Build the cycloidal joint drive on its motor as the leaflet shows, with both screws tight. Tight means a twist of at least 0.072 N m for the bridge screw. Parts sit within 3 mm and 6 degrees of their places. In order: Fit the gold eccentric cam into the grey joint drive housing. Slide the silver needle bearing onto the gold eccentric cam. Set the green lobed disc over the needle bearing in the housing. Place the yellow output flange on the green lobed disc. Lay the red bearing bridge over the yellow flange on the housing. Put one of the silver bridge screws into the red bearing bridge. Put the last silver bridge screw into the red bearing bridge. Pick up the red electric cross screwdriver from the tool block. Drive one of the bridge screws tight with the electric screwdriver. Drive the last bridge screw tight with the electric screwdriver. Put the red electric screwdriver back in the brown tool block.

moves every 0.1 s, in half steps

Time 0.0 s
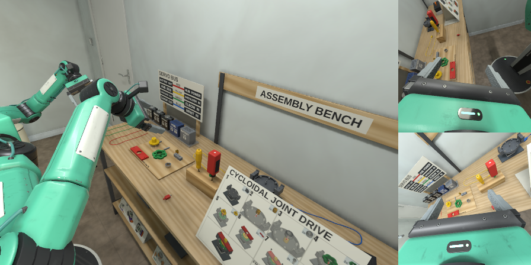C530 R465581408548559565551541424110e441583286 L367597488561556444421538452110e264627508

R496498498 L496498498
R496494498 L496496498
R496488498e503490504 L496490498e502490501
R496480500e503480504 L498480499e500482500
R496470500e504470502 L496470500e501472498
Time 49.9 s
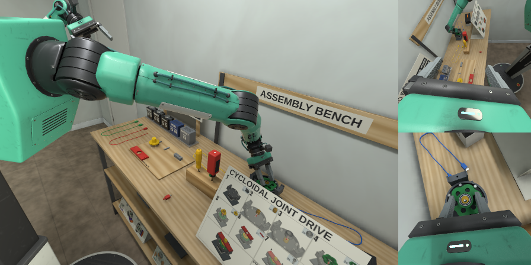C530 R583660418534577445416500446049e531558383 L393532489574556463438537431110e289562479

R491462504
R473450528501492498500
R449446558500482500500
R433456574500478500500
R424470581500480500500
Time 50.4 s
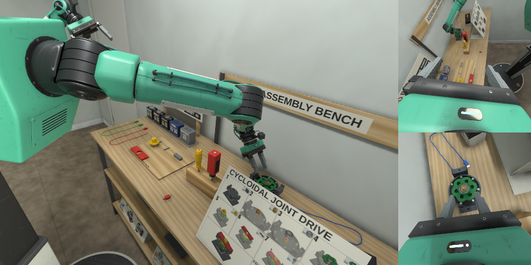C530 R574649428540577450422500438049e533553381 L393532489574556463438538431110e289562479

R419480583500480500500
R418486580500480500500
R416488579500478500500
R415490576500478500500
R412492574500480500500
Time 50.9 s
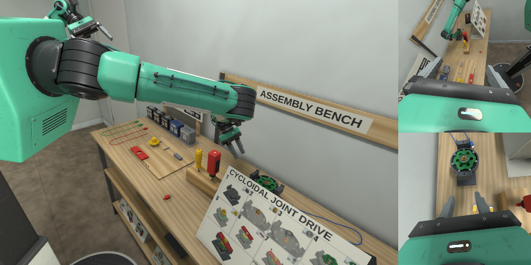C530 R553646450549577458435500424049e530556391 L393532489574556463438537431110e289562479

R410494573500480500503e478516559
R407494571500478500500
R408496570500478500500
R407498567500480500500
R405498566500480500500
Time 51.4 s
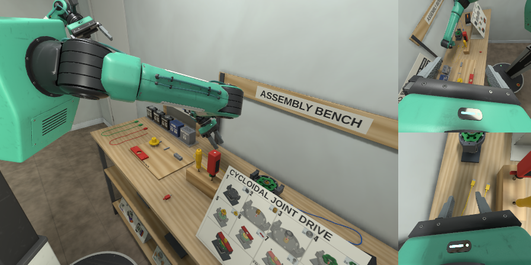C530 R530645469556577468451500413052e524561405 L393532489574556463438537431110e289562479

R403500565500480500500
R402502564500478500500
R401502561500478500500e453518567
R400502558500478500500e448518567
R400502558500480500500e445518565
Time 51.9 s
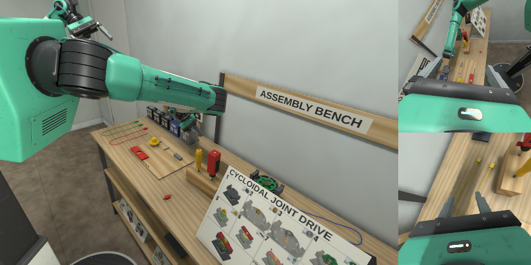C530 R504646486561576480468500405052e513566421 L393532489574556463438537431110e289562479

R398506555500480500500e439522562
R396506554500478500500e436520560
R397508552500478500500e432518558
R395510551502478501500e428518558
R394512548502480501500
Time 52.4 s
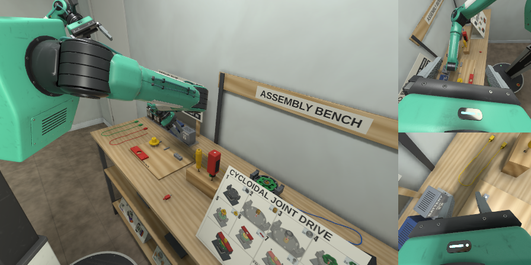C530 R477648500564577492487500401052e497571436 L393532489574556463438537431110e289562479

R394512546500480500500
R395514544500478500500
R395518539502478501500
R400522535502480501500
R408526528500480500500
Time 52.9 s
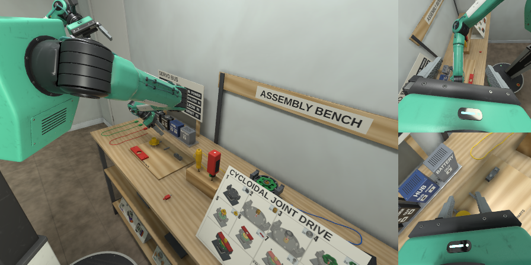C530 R450653512564577504506500400052e476576447 L393532489574556463438538431110e289562479

R423528523500484500500
R445528515502488501500
R467526506502492501500
R486518501500494500500
R496508500
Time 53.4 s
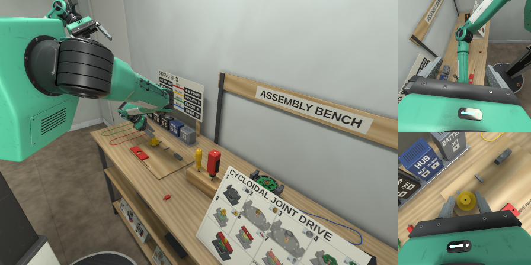C530 R437660516564576510516500401052e463580450 L392532489574556463438538431110e289562479

hold
hold
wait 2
R502498497
R505498496
hold
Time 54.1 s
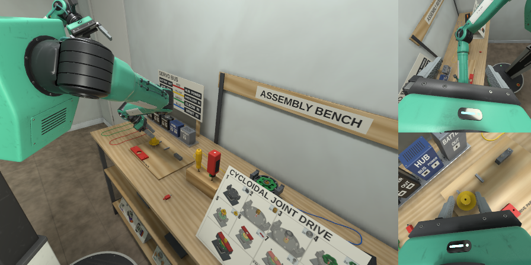C530 R437660516564576510516500401052e463580450 L392532489574556463438538431110e289562479

hold
hold
R501502498
R503508499
R503516499
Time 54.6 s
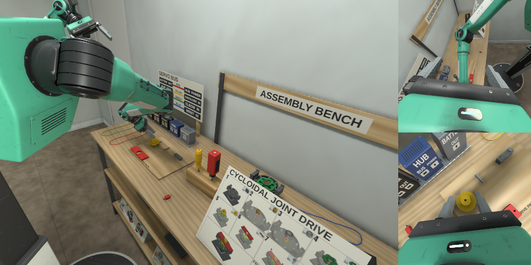C530 R437661516564576510516500401052e463580450 L392532489574556463438538431110e289562479

R503522499
R502526497
R502528497
R502526497
R501520498
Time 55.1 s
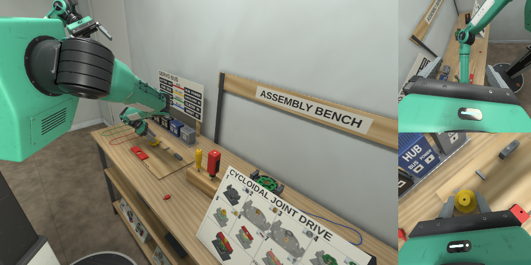C530 R438669516564576510516499401052e460583449 L392532489574556463438538431110e289562479

R499514497
R499508497
hold
hold
R502498497502500501464
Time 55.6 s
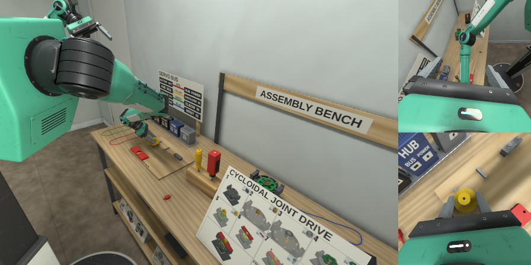C530 R438671516564577510516500401052e458584449 L392532489574556463438538431110e289562479

hold
R501498498500500500500
hold
hold
hold
R500486496
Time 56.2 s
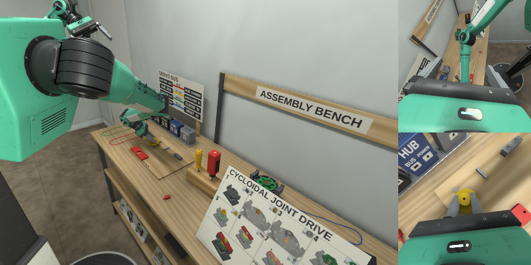C530 R438671516564577510516500401026e459584449 L392532489574556463438538431110e289562479

R505474496
R528464491
R554460482500502500500
R579460474500506500500
R595466466500506500500
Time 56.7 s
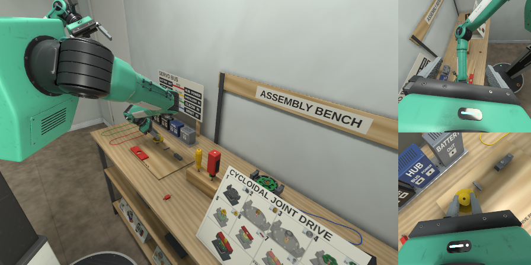C530 R447662513564577510515500401026e472580447 L392532489574556463438538431110e289562479

R601472460500506500500
R603472457500506500500e587472464
R599474455500506500500e581470463
R600474453500506500500
R597476451
